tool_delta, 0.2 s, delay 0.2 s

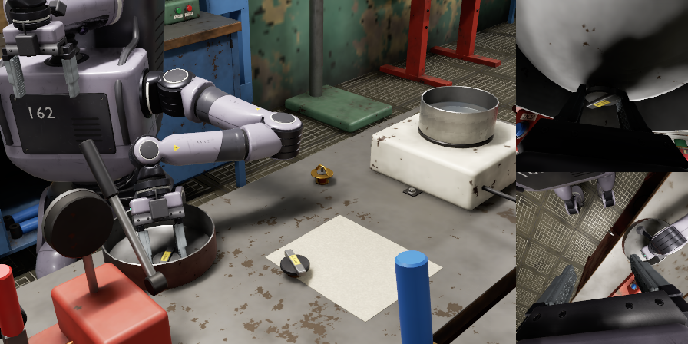R -412 387 1082, 0 100 0, 100 0 -7, 94. L -202 686 943, 16 84 -52, 95 2 32, 54. Camera 713, -2 47 88, 100 4 0

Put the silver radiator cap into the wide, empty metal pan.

R500500500 L500500501500500500531
